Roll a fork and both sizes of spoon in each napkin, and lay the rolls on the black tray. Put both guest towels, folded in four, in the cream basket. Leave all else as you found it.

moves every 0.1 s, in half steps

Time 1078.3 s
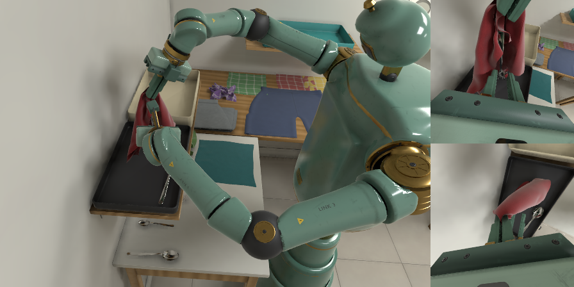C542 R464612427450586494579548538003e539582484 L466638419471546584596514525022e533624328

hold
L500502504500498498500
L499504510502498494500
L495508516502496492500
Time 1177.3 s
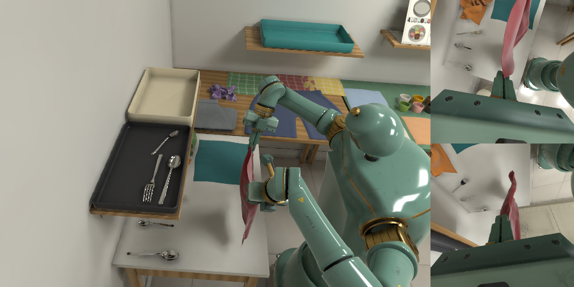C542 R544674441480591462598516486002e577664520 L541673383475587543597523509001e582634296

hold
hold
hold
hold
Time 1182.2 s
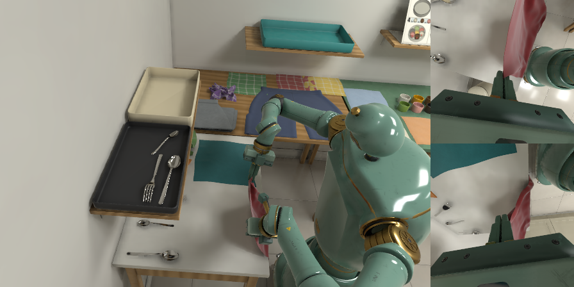C542 R549718443481594471598516487002e584685525 L546716381477590536597522507001e574649294

R442554506501508520500 L442552504501492522500
R438546504501506520500 L438548504501492520500
R434540502501506518500 L434544504501494518500
R434540502501506518500 L434544500501494518500
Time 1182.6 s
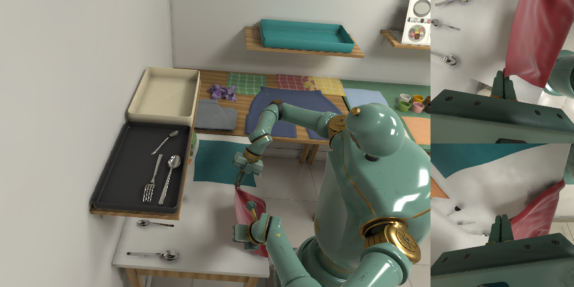C542 R535728443468591472594528483002e584691524 L533727382464586535593534512001e569656297

R432542503501508518500 L432544499501494520500
R430540505501508518500 L432544503501492518500
R428538505501506518500e493522484 L430542505499492518500e478532526
R428536507503506516500 L428538505499494516500e478528528
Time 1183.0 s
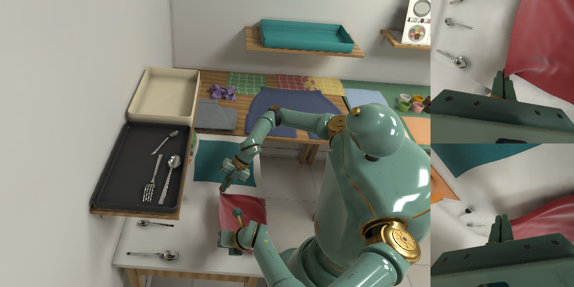C542 R521737444456586475590539479002e583697521 L519736382452581533588545516001e565664301

R428532509503506516500 L428534505499496516500e480528527
R430532509503504514500 L428530501497496514500
R428532509505504514500 L428530501497494514500
R426528507505504514500 L428528501499494514500
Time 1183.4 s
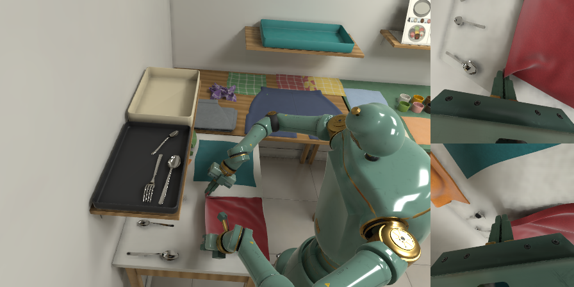C542 R506744446448583479585548478002e581701515 L504744383444577530583553518001e560670307

R430528503503504512500 L432528503499496514500
R444520502501504510500 L444520502499496510500
R462510503501504508500 L462512501499498508500
R482502503 L480502499
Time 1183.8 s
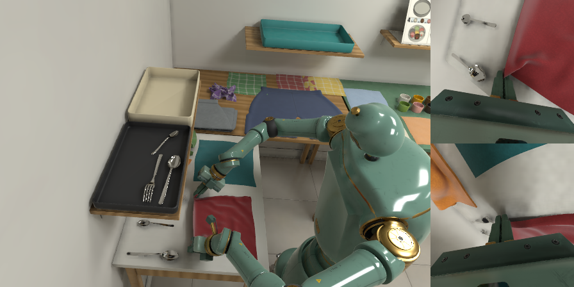C542 R496748446443580481582553476002e578704509 L494748383439574528579558519001e558675312

hold
hold
hold
hold
hold
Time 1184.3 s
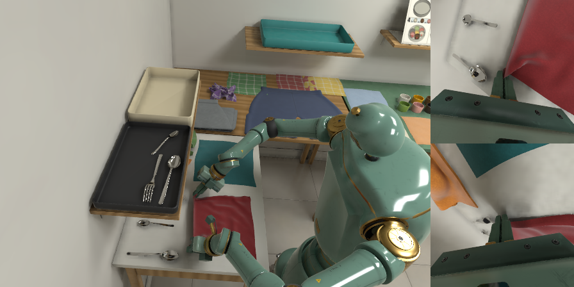C542 R495749446442580481581553476002e578705509 L493748383438573528579559518001e558675313

R500498500500500500514 L500498500500498500514
R500498498 L500496498
R502496498 L504500500
R502496498 L502498498
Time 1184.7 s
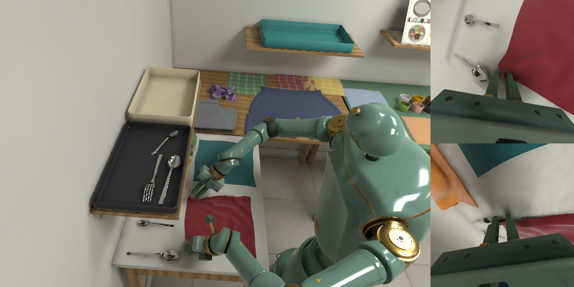C542 R495748446442579481581553476015e578704509 L493748383438573528578559519015e558675313

R498494500 L500496494
R498494506 L499492490
R501492512504500500500 L499490486498500500500
R503488518506500500500 L499488480494502500500
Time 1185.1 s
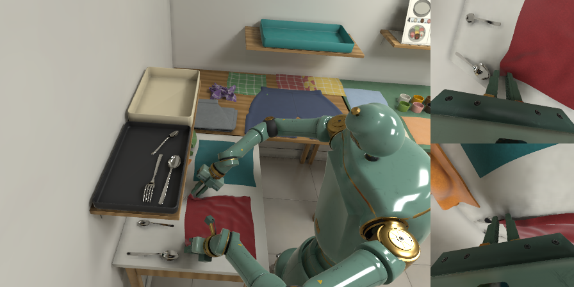C542 R495747447443580482581553477016e578704510 L493746381438574527579559519015e558674311

R501482520510498497500 L498482476490502499500
R499466520515498491500e480456503 L496464476486500497500
R495452518519498485500 L495450478482500497500
R493452513517498485500 L495454484482500497500
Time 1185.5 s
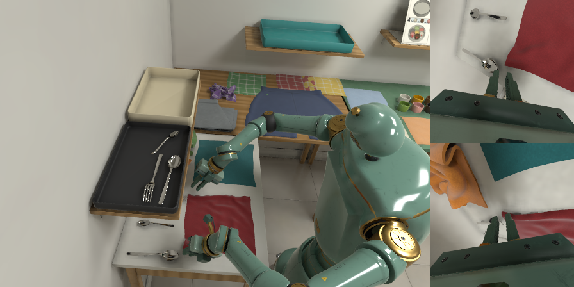C542 R494740451447584489585551483016e574696510 L492740376439577521579559512015e559667311

R496466506511498489500 L495468490486500497500e495464516
R498482502 L498482496492500499500
R500492500502500498500 L500492500
hold
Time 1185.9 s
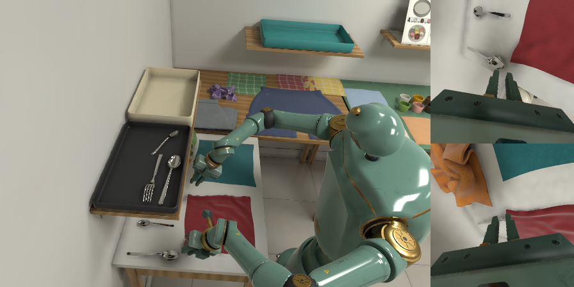C542 R494736452452587493587547486016e571691509 L491735375440579515580559508015e558662313

R500498500
hold
B503500500
B507500500
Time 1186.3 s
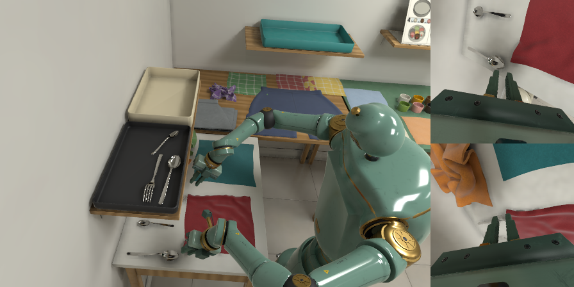C542 R493736452452588494587547486016e571691508 L491735375440579515580559508015e558662313

B511500501
B514500501
B516500501
B518500501
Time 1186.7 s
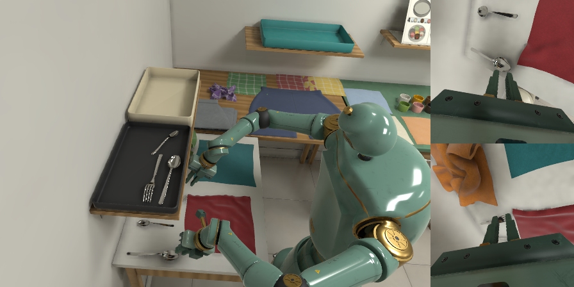C542 R488736452452588493587547487016e565691509 L486735375440579515580559508015e552662313

B518500501
B517500501
B515500501
B511500501
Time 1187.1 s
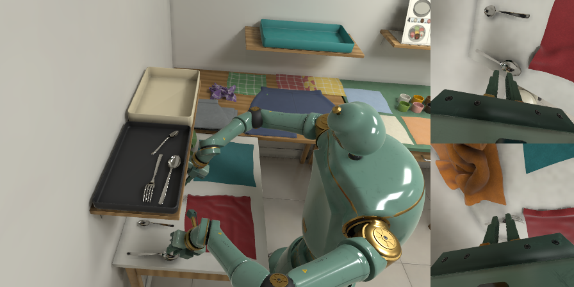C542 R480736452452588493587547487016e557691509 L478735375440579515580559509015e545662313

B507500500
hold
hold
hold
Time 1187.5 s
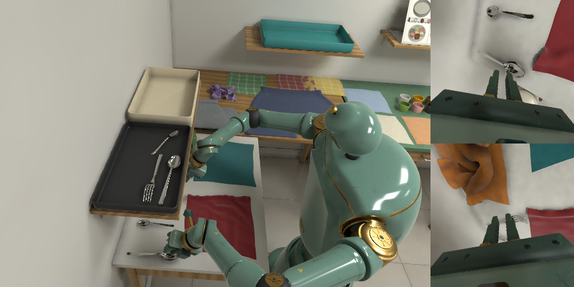C542 R478736452452588493587547487016e556691509 L476735375440579515580559509015e544662313

R502498498504494502512 L502498500502496500512
R500500498508488502500 L500500500506490500500
R500500494514482503500 L498500502508484498500
R501500490518476503500 L498502504512480497500
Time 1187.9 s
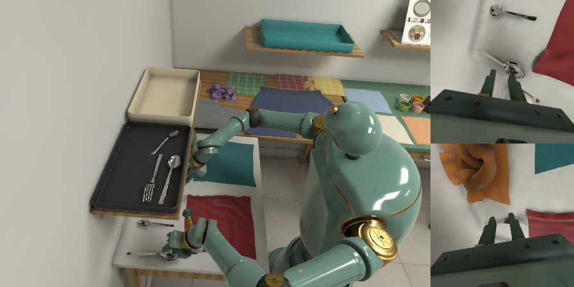C542 R478736451451587495587548497028e555690508 L476735375440579514580558516027e543663314

R501500490520472503500 L498502504514476497500
R501500490520470503500 L498500502514476497500
R501498488522470505500 L498498504512476497500
R501498486522470505500 L498500504512476497500
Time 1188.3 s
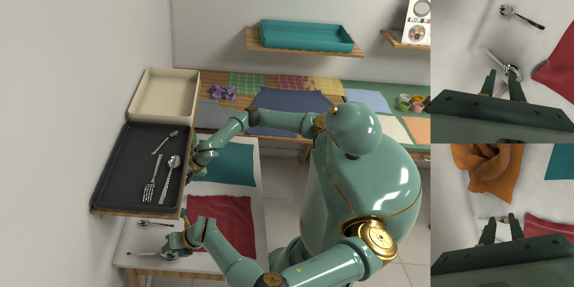C542 R478736449450587498584549523028e553688507 L476736376440579511576554536027e543664315

R499498488520470505500 L498502502514474497500
R499500490520470505500 L498502502514474497500
R501500490520470505500 L498500502514476497500
R501500488520470503500 L498500502514476497500
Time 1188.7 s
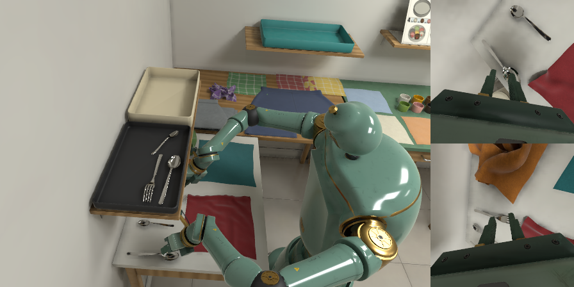C542 R478736446447585499574546548028e552685505 L475736377440579508569547554027e542665316

R501500488522472503500 L498502502514476497500
R499498490522472505500 L498504502514476497500
R497498490520470505500 L496504504514476497500
R493502488518468503500 L494502506514476497500e495502512
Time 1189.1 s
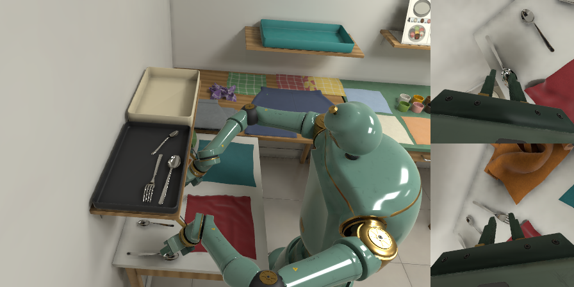C542 R477736444445583501560539570028e550683503 L474737377440580505559540571027e541667317

R489504489518468503500 L492504504514474497500
R487508489516468501500 L490506501514474497500
R487508489516468501500 L488508501514474497500
R487508489516468503500 L488506503514474497500
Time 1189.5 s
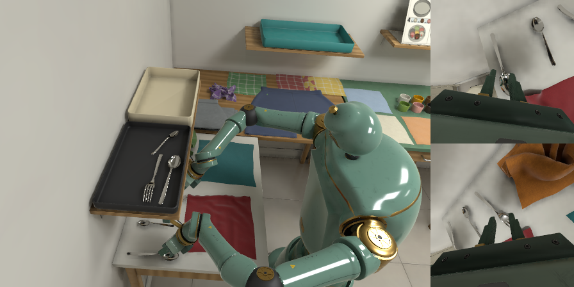C542 R474738441444583498541529586028e549682500 L472739378441581502544530584027e540668320

R485508491516468503500 L488508505514474497500
R486508493516468501500 L488508503514474499500
R485508491518468501500 L488506503516474499500
R485510489518468501500 L488506501516476497500
